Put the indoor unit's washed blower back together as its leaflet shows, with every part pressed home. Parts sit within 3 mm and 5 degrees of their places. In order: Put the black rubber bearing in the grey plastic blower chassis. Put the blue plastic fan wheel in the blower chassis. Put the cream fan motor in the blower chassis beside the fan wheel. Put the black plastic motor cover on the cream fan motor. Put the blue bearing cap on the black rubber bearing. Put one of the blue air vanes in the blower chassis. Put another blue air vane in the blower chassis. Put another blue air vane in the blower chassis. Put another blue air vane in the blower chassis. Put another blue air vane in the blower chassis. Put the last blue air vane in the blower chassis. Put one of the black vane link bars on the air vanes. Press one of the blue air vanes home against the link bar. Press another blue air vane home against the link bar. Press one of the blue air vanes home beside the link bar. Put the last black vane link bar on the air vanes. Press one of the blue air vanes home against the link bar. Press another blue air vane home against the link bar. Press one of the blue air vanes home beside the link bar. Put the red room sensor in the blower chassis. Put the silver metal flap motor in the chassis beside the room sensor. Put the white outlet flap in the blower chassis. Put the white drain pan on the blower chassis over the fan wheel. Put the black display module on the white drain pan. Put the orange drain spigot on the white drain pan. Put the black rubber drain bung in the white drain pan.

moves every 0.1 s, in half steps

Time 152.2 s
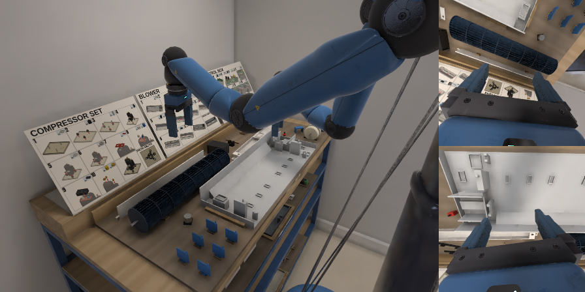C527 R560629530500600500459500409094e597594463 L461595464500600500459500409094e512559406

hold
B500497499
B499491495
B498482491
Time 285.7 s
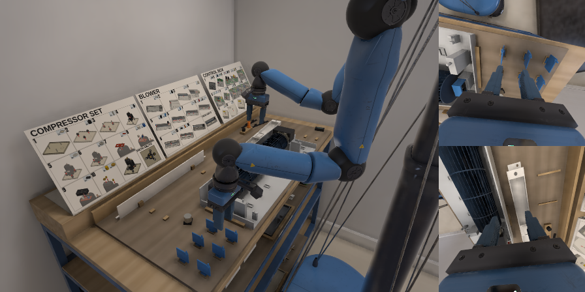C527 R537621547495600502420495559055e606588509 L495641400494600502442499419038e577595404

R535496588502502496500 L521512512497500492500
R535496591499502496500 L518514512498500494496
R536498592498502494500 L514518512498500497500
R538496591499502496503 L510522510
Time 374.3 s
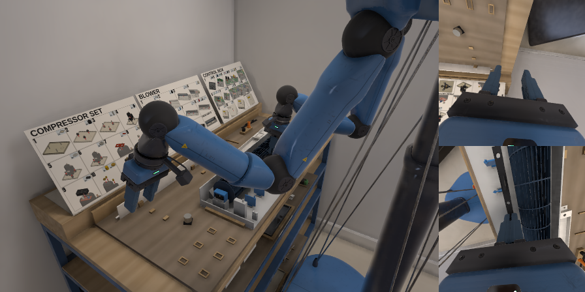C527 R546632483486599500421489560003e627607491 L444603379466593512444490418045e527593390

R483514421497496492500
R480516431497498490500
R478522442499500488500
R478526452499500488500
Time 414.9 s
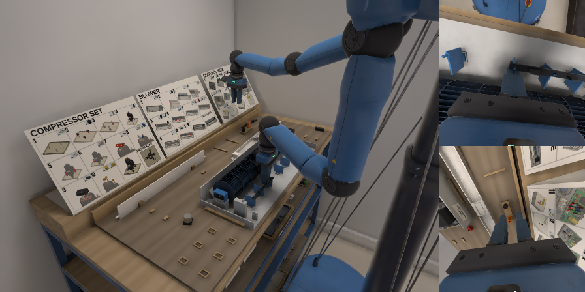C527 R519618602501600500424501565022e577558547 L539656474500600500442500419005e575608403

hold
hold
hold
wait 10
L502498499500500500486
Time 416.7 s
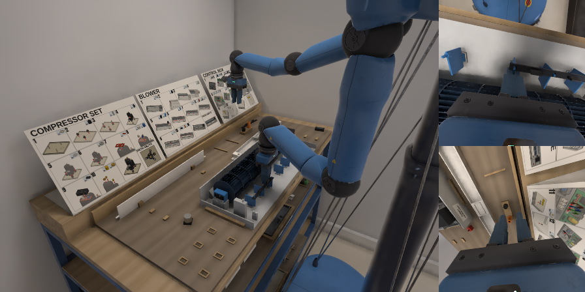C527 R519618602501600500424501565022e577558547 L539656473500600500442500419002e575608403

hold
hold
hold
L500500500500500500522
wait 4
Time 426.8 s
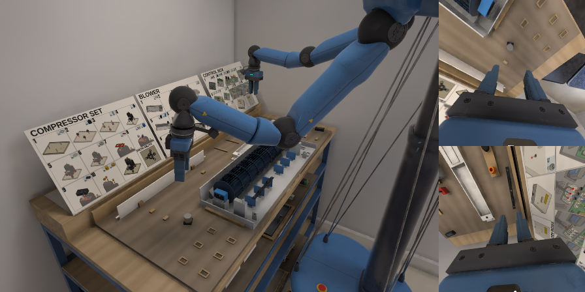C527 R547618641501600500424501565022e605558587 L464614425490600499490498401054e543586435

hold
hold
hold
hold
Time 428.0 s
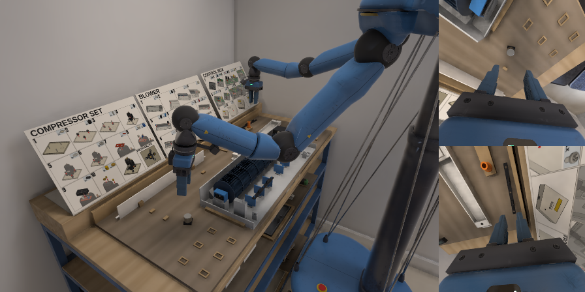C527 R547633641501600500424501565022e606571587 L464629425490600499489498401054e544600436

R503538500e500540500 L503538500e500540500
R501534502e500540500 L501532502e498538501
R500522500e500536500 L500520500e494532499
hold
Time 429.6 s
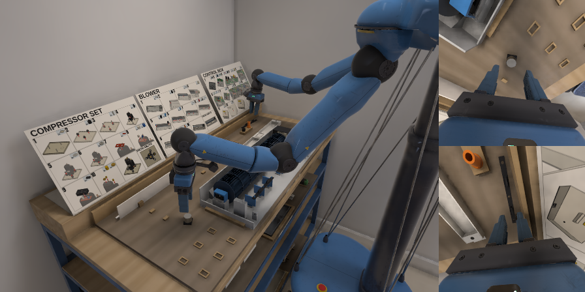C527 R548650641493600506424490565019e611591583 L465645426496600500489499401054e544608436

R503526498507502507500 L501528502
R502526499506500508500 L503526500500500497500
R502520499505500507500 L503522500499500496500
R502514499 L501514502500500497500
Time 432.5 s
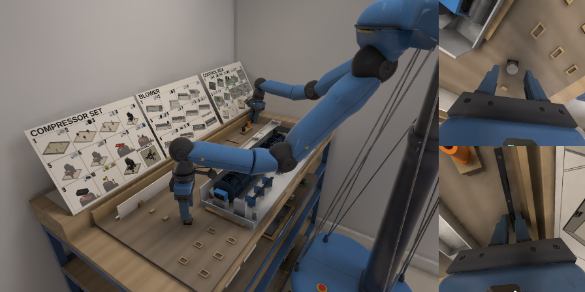C527 R548660642487599511426483565018e614596580 L465652427499600500490500400054e543608436

R498508501
R500506500
R499504498
hold
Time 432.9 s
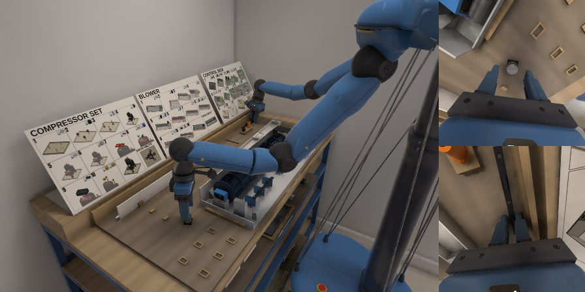C527 R548662642487599511426483565018e613596580 L465652427499600500490500400054e543608436

R500500500
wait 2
R502500499500500500482
hold
R500498500
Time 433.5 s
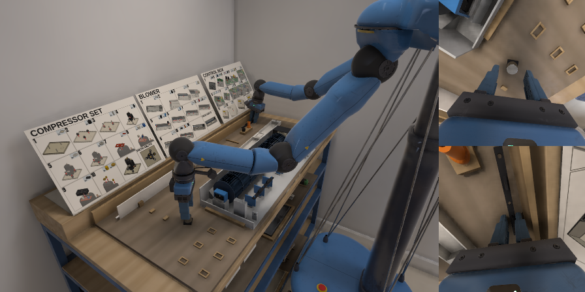C527 R548662641487599511426483565018e613596580 L465652427499600500490500400054e543608436

hold
hold
hold
hold
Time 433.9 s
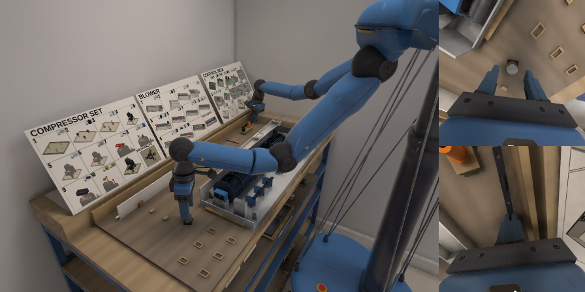C527 R548662642487598511426483565003e613596580 L465652427499600500490500400054e543608436

hold
L500504500500500500503
L500512500500500500494
L500518500
L500522500500500500490
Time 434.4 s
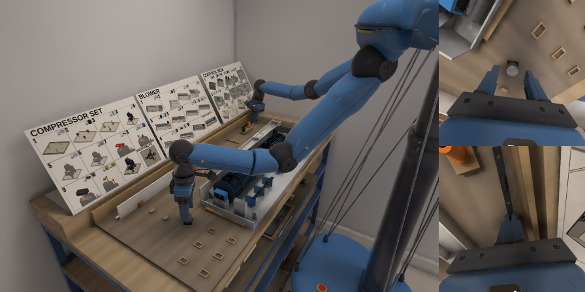C527 R548662642487598511426483565003e613596580 L465655427499600500490500400057e544608436

L500524500
L503522500500500500490
L503518500
L502514499
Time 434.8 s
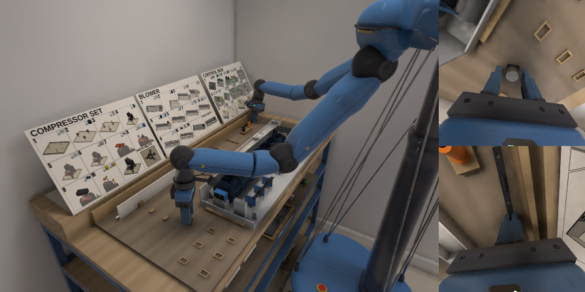C527 R548662642487598511426483565003e613596580 L465660427500600500490500400041e544609436

hold
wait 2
L500500500500500500460
L500500500500500500460
L500498500500500500460
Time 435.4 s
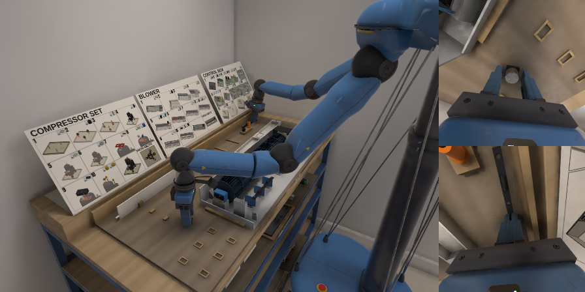C527 R548662642487598511426483565003e613596580 L465661427500600500490500400041e544609436

hold
L500500500500500500460
hold
hold
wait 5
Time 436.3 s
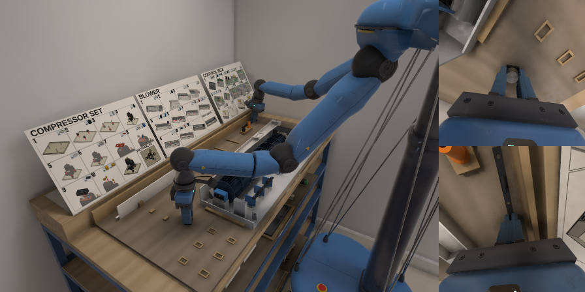C527 R548662642487598511426483564003e613596580 L465661427500600500490500400024e544609436

R500496500 L500496500
R500484500e500486500 L500484500e500486500
R500468500e500470500 L500468500e500468500
R500454500e502460499 L502454499e500460500
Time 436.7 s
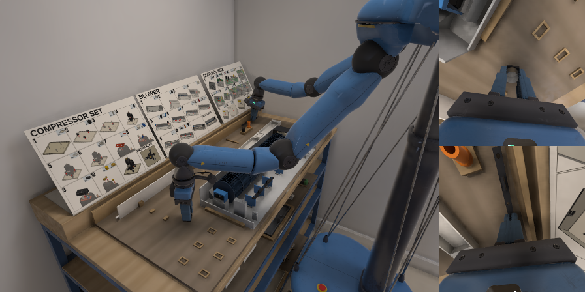C527 R548659642487599511426483565003e613593580 L465657427500600500490500401024e544606436

R502450499e502462499 L502448499e500460500
R502456499e502464499 L502454499e500460500
R502460499e502462499 L500460500e500460500
R500460500e500460500 L500460500e500460500
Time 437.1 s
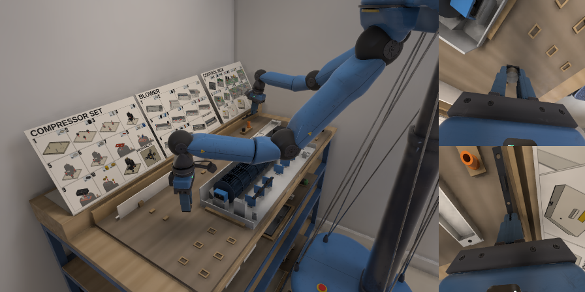C527 R548647641487598511426483565003e614584580 L465646427500600500490500400024e544597436

R500460500e500460500 L500462500e500460500
R501460502e500460500 L500460500e500460500
R501464502e500460500 L500464500e500460500
R502474499e500460500 L500474500e501462502
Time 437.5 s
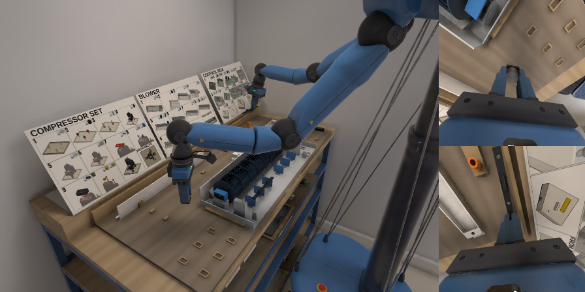C527 R548639642487598511426483565003e613575580 L465637427500600500490500400024e544588436

hold
hold
hold
L500496500
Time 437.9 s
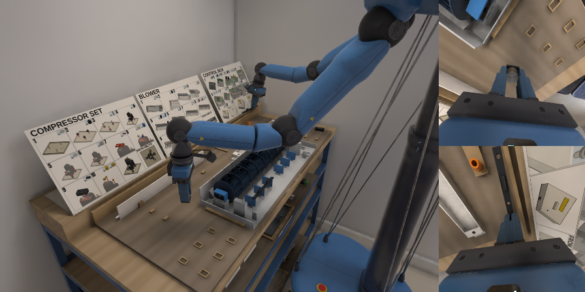C527 R548639641487599511426483565003e613573580 L465637427500600500490500400024e544585436

hold
R500496497
R504492482499500498500
R510488463497498495500
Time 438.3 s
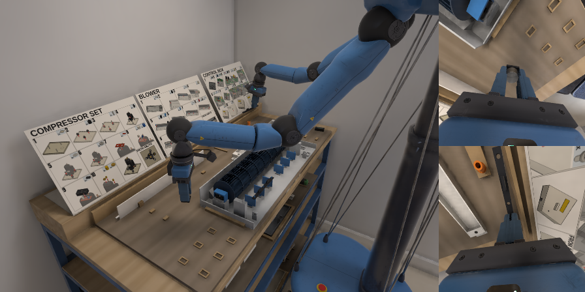C527 R549638639488599511425484565003e614574579 L465637427500600500490500400024e544585436

R517480444494498492500
R521474433491498491500
R525474428491498491500
R527474427491498491500
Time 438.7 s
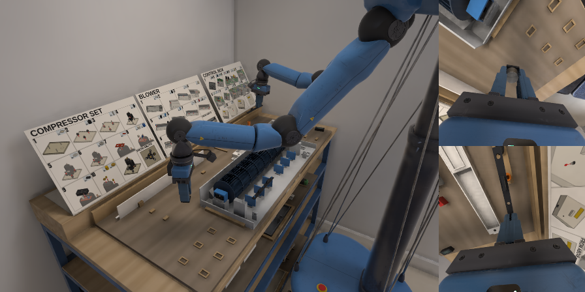C527 R553632624494600506424491564003e618582571 L465637427500600500490500400024e544585436

R527476427490498490500
R527478427492498489500
R524482424494498492500
R522488421496498498500
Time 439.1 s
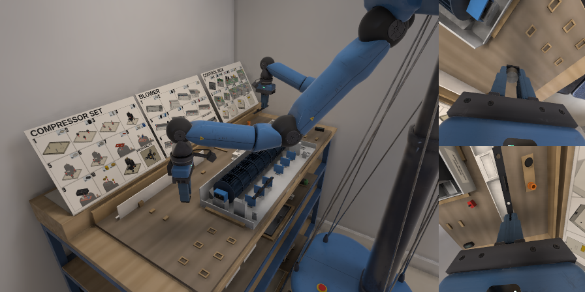C527 R559628608499600501422499563003e621589563 L465637427500600500490500400024e544585436

R520492417501498504500
R517496414504498509500
R516498415505498511500
R513498415504498509500
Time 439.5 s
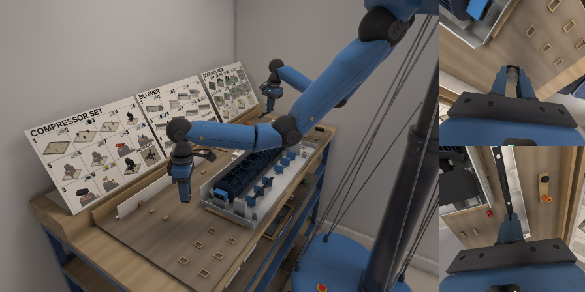C527 R563627589492600505422491562003e631598551 L465637427500600500490500400024e544585436

R514500414503498508500
R516502415500496507500
R520504417500496507500
R520502417499498506500
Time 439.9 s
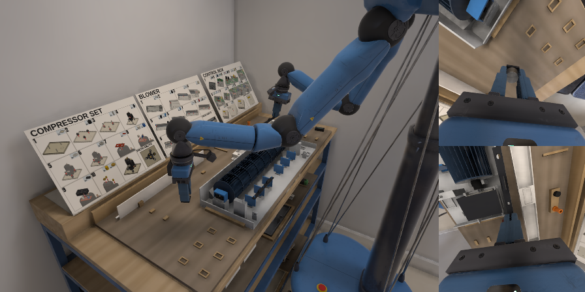C527 R567627570487599506421486560003e641603541 L465637427500600500490500400024e544585436

R520500414497498507500
R520498414
R518498416497498502500
R516500415495498503500
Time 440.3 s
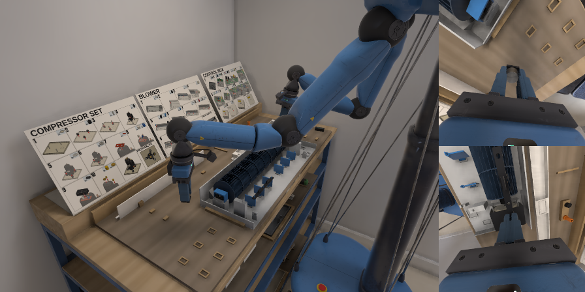C527 R571627551483598504421484559003e649605535 L465637427500600500490500400024e544585436

R513502415494498502500
R513506415494496499500
R512512417495498496500
R510518421497500495500
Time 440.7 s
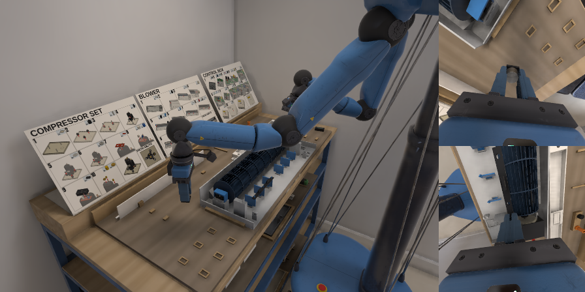C527 R574629532484599501420487558003e655606532 L465637427500600500490500400024e544585436

R507520424495500493500
R507522427494500492500
R504526430496500491500
R503532439499500488500
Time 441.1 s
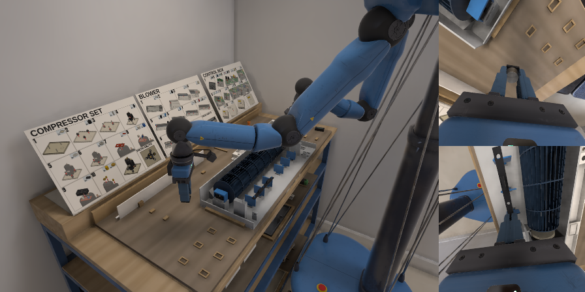C527 R575635516491600499419493558003e654606530 L465637427500600500490500400024e544585436

R503540459501498484500
R502548482501500484500
R499542496500500490500
R498532501
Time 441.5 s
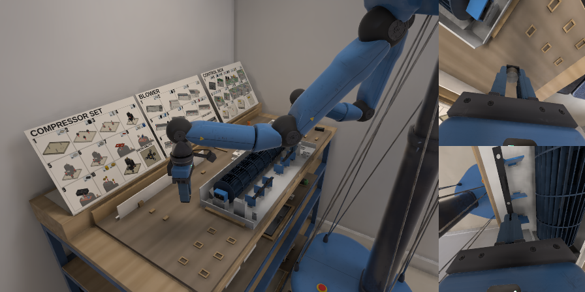C527 R575644512500600500419500558003e651606528 L465637427500600500490500400024e544585436

R500522503
R501514502
R500506500
hold
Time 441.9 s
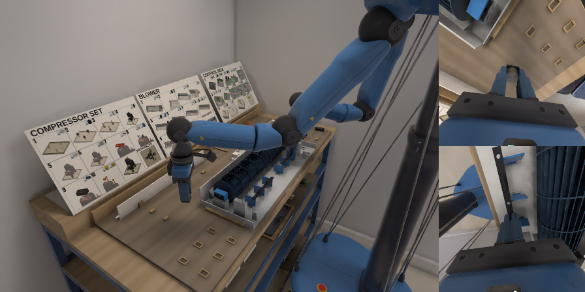C527 R575647513500600500419500558003e651606529 L465637427500600500490500400024e544585436

hold
hold
R500500503
R501502504
R500504503
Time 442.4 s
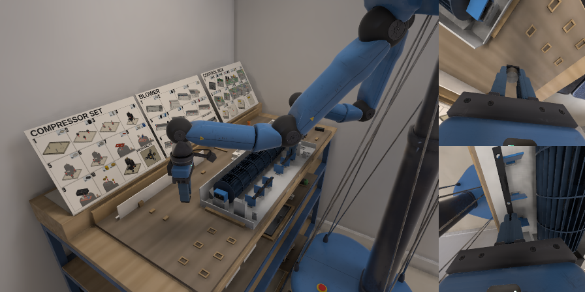C527 R575647513500600500419500558003e651606529 L465637427500600500490500400024e544585436

R500504500
R500504500
R500504500
R500504500
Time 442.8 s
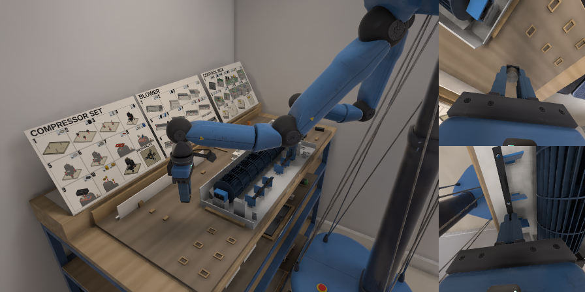C527 R575648513500600500419500558003e651606529 L465637427500600500490500400024e544585436

R500504500
R502504499
R502504499
R500504500
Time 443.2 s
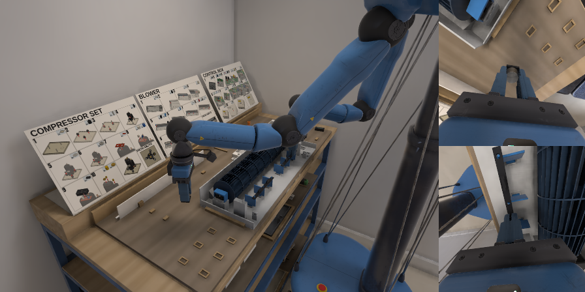C527 R575649513500600500419500558003e652606529 L465637427500600500490500400024e544585436

R500504500
R500504500
R501504502
R501506502
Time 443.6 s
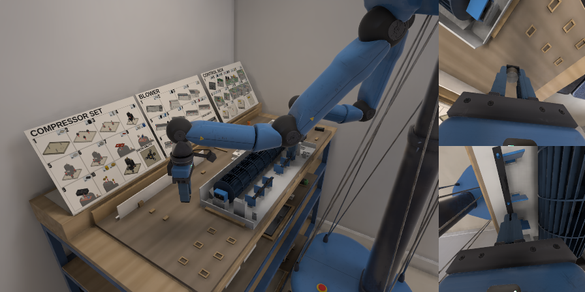C527 R575650513500600500419500558003e652606529 L465637427500600500490500400024e544585436

R500506500
R500500500
R501500502
hold
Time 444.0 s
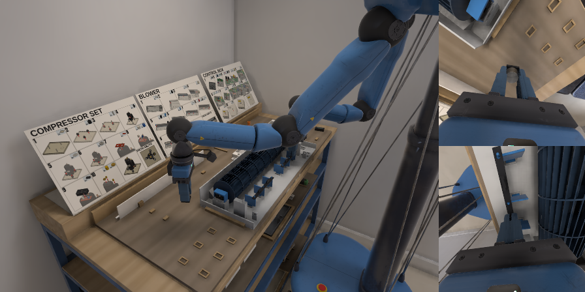C527 R575650513500600500419500558003e652606529 L465637427500600500490500400024e544585436

hold
hold
hold
R500500500500500500517
hold
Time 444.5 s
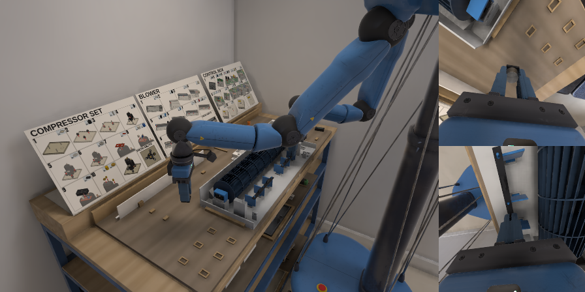C527 R575650513500600500419500558003e652606529 L465637427500600500490500400024e544585436

hold
hold
R500496500
R501490502
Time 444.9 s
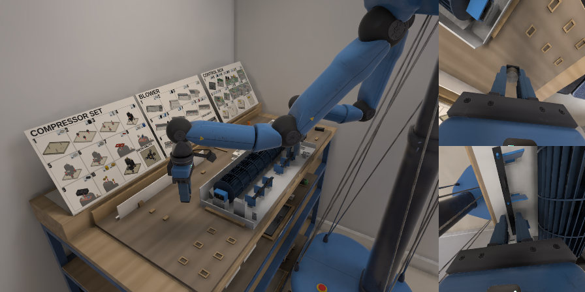C527 R575650513500600500419500558020e652606529 L465637427500600500490500400024e544585436

R503484500
R500476497
R495472496500498500500
R491478494500486500500
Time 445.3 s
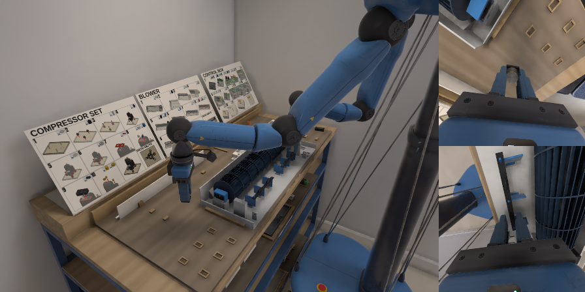C527 R574645513500600500417500556020e651606528 L465637427500600500490500400024e544585436

R487488489500472500504
R485496486500466500500
R484498487500464500500
R484498487500464500500
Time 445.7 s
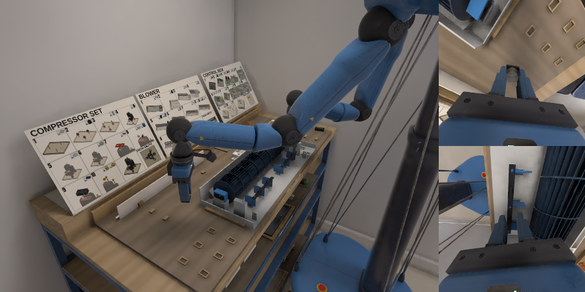C527 R571644510500600500406500533024e647605527 L465637427500600500490500400024e544585436

R485498486500464500500
R484498484500464500500
R482500486500464500500
R482500486500464500503
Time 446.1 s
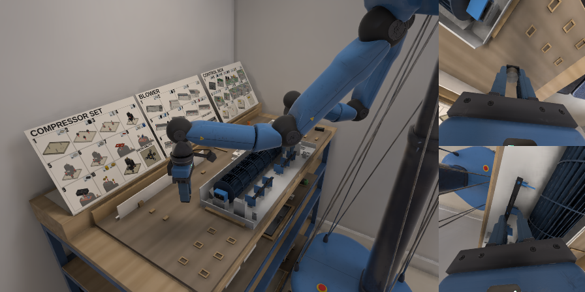C527 R567644507500600500400500506024e643604526 L465637427500600500490500400024e544585436

R482500486500464500500
R481500487500464500500
R481498487500464500500
R485498486498464501503
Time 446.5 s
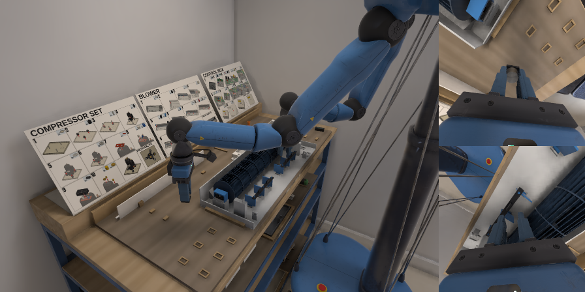C527 R563644504500600500403500478027e638602524 L465637427500600500490500400024e544585436

R485498486498466501497
R486500488500466500500
R486502488500464500500
R485502489500464500507
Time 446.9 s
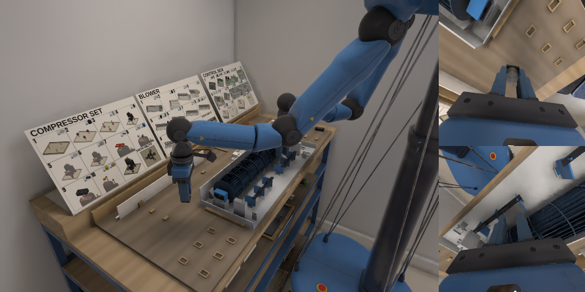C527 R560644501500600500412500452024e635601523 L465637427500600500490500400024e544585436

R486504488500464500500
R487504485500464500500
R487502485500464500500
R489504488500464500500
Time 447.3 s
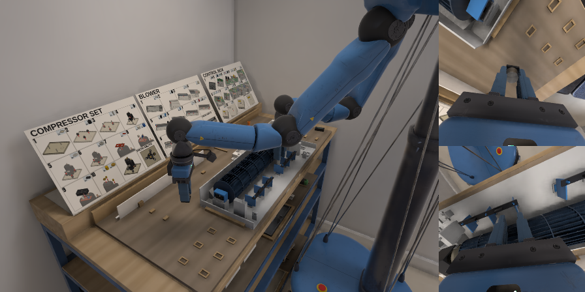C527 R556645498500600500429500429024e632600521 L465637427500600500490500400024e544585436

R490508490500466500500
R491512491498476501500
R494518495498486501500
R498524497
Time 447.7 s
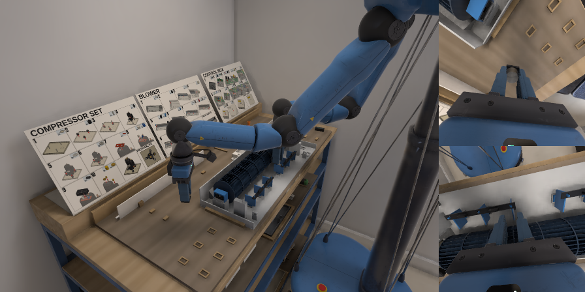C527 R555649496500600500442500419024e630599520 L465637427500600500490500400024e544585436

R500526497
R503528498
R502526499
R500520500
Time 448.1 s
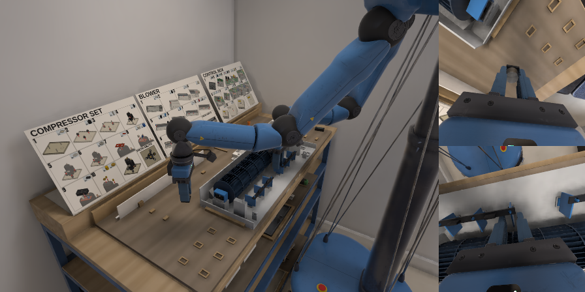C527 R555654496500600500441500419024e631599520 L465637427500600500490500400024e544585436

R498514501
hold
R500500500
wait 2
R499500498
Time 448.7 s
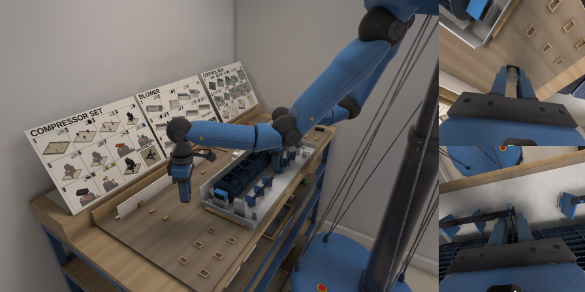C527 R555656496500600500441500419024e631599520 L465637427500600500490500400024e544585436

R499500498500498500476
hold
hold
hold
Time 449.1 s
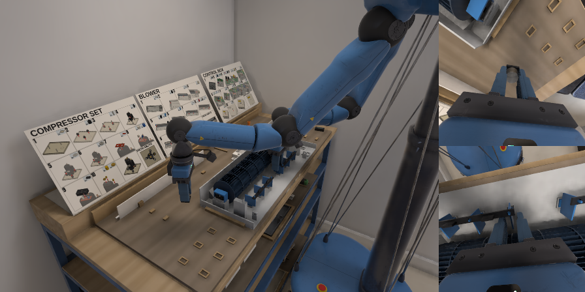C527 R555656496500600500442500418019e630599520 L465637427500600500490500400024e544585436

hold
hold
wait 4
R500500500500500500522
hold
